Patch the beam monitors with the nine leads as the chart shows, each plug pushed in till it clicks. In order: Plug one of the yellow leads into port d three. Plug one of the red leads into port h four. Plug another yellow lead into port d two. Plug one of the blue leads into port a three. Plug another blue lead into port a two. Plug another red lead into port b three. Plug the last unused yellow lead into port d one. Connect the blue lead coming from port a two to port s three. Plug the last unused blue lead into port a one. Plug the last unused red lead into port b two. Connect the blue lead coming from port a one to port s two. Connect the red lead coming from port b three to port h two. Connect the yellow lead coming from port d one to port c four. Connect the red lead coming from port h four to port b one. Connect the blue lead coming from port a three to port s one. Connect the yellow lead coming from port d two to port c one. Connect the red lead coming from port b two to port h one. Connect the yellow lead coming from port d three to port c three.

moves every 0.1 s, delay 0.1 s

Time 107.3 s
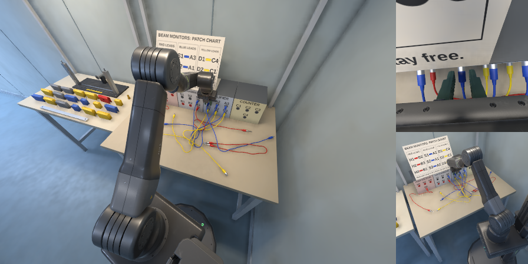C550 R517644432512592537595500468030e473542340 E443550

R499498497
R498492493
R497485488
R497480476500495500500
R499479466500489500500
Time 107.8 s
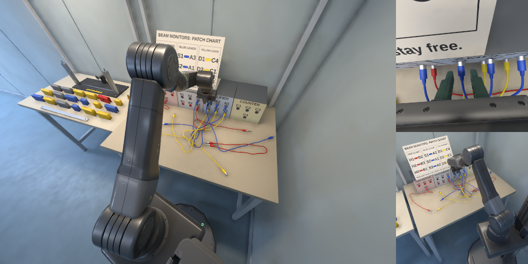C550 R516639426511592537596500471030e472536334 E443550

R502488464500481500500
R503499466500474500500
R505507468500471500500
R505508469500470500500
R505509469500469500500
